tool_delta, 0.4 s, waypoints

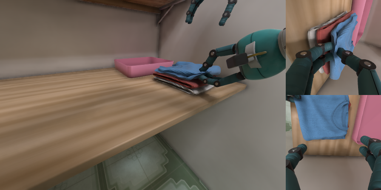R 231 -79 455, -20 98 5, -64 -17 75, 106, tips 0 -62 146, 12 60 147, -12 61 147. L 191 81 291, -27 53 81, -23 -85 48, 3, tips 0 14 146, 12 -7 148, -12 -6 147. Base. Head 2 28. Camera 954, 0 47 88, 100 0 0

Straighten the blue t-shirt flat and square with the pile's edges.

R500500500500500500501t500500499i500500500m500500500 L506499500500500500497t500480490i500518492m500514493 B500500500 E500500
